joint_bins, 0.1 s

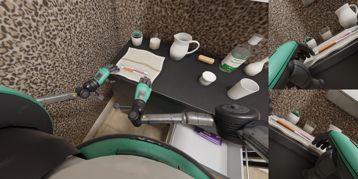R joints 52 12 -110 95 -35 -96 116, 428 64 841, 71 5 -70, 71 -8 70, 71, tips 15 4 125, 21 90 125, 4 90 125, -13 91 122, -27 88 109. L joints 4 67 -45 104 -101 -28 161, 467 240 847, 64 -34 -69, -67 20 -71, 70, tips 15 -4 124, 21 -90 126, 4 -90 125, -12 -91 122, -28 -92 108. Torso joints 310. Base. Head 14 55. Camera 95 18 1351, 50 14 -85, 24 -97 -1

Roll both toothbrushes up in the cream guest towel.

128 128 128 127 128 128 128 188 128 128 128 128 128 128 128 128 128 128 128 128 128 128 128 128 128 127 127 127 127 129 187 128 128 128 128 128 128 128 128 128 128 128 128 128 128 128 128 128 128 128 128 128
